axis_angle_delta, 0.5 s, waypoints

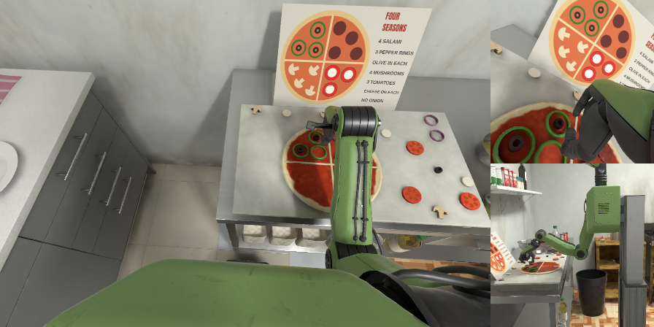R 537 -201 993, 0 0 -100, 99 -16 0, 12, tips 17 28 106, 18 66 108, 7 44 74, -10 40 66. Camera 114 4 1583, 47 3 -88, 7 -100 0

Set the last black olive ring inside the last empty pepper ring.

position: -1.6 -7.1 0.4; rotation: 0.01 -0.01 -1.00 15.2; gripper: 1.6; thumb: 0.0 -0.2 0.0; index: -0.1 0.2 0.0; middle: 0.0 0.0 -0.1; ring: 0.0 0.0 -0.1
